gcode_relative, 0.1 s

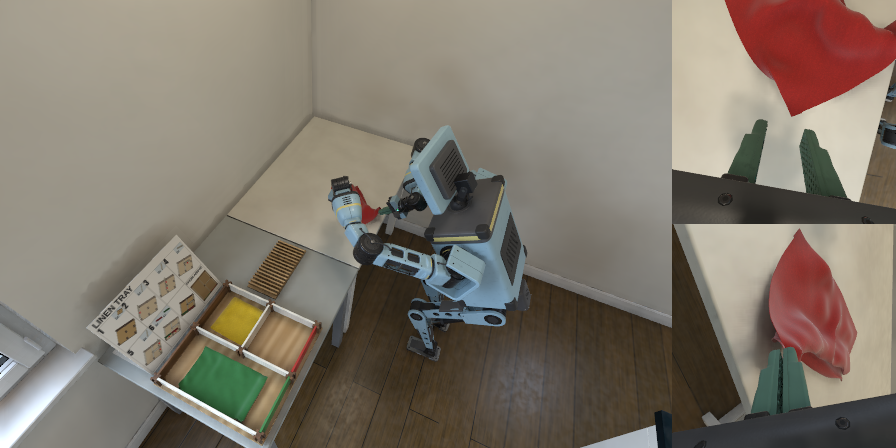R 467 -51 866, 73 4 -68, 68 4 73, 2. L 621 87 939, 4 -26 -96, -100 0 -4, 33. Base. Camera 183 1139 2191, 26 -59 -77, -89 -45 4

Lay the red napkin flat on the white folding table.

T1 G91 G1 X3.7 Y-2.5 Z8.7 A-0.2 B0.2 C0.5 S0.0
T2 G91 G1 X0.0 Y0.0 Z0.0 A0.0 B0.0 C0.0 S32.4
